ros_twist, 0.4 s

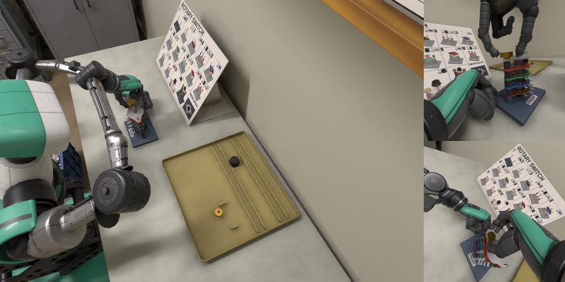R 482 115 132, 0 0 -100, 85 53 0, 32, tips 15 24 124, 24 70 125, 6 70 126, -10 40 66, -21 39 59. L 516 125 21, 7 -74 -67, -78 38 -50, 0, tips 21 -44 80, 17 -51 125, 6 -43 74, -10 -40 67, -22 -39 60. Base. Camera 432 -577 806, 27 51 -82, 89 -45 2

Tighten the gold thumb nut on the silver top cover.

right_twist: {linear: {x: -0.001, y: 0.001, z: -0.013}, angular: {x: 0.00, y: 0.00, z: 0.00}}
right_gripper: {position: 0.032}
right_thumb: {thumb_x: 0.000, thumb_y: 0.000, thumb_z: 0.000}
right_index: {index_x: 0.000, index_y: 0.000, index_z: 0.000}
right_middle: {middle_x: 0.000, middle_y: 0.000, middle_z: 0.000}
right_ring: {ring_x: 0.000, ring_y: 0.000, ring_z: 0.000}
right_little: {little_x: 0.000, little_y: 0.000, little_z: 0.000}
left_twist: {linear: {x: 0.000, y: 0.000, z: 0.000}, angular: {x: 0.00, y: 0.00, z: 0.00}}
left_gripper: {position: 0.000}
left_thumb: {thumb_x: 0.000, thumb_y: 0.000, thumb_z: 0.000}
left_index: {index_x: 0.000, index_y: 0.000, index_z: 0.000}
left_middle: {middle_x: 0.000, middle_y: 0.000, middle_z: 0.000}
left_ring: {ring_x: 0.000, ring_y: 0.000, ring_z: 0.000}
left_little: {little_x: 0.000, little_y: 0.000, little_z: 0.000}
cmd_vel: {linear: {x: 0.000, y: 0.000}, angular: {z: 0.000}}
